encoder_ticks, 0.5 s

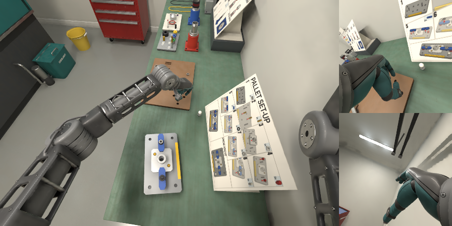R joints 86 12 -16 97 16 -72 24, 605 -151 1692, 90 23 -37, 38 -1 92, 96, tips 15 -12 123, 21 106 124, 4 106 125, -13 107 122. L joints 63 14 -65 67 58 -58 2, 662 -14 1006, -1 0 -100, -72 69 1, 10, tips 17 -29 106, 18 -64 108, 6 -44 74, -10 -40 65. Torso joints 449. Base. Head 6 60. Camera 226 7 1597, 49 5 -87, 11 -99 0
3025,2186,1864,3153,2230,1227,2316,96,15,-12,123,21,106,124,4,106,125,-13,107,122,2769,2210,1305,2805,2713,1391,2069,10,17,-29,106,18,-64,108,6,-44,74,-10,-40,65,449,0,0,2048,2120,2733

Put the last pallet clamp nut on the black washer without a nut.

3025,2186,1864,3153,2230,1228,2316,96,15,-12,123,21,106,124,4,106,125,-13,107,122,2778,2175,1304,2749,2689,1405,2092,10,17,-29,106,18,-65,108,6,-44,75,-10,-40,66,449,0,0,2048,2120,2733
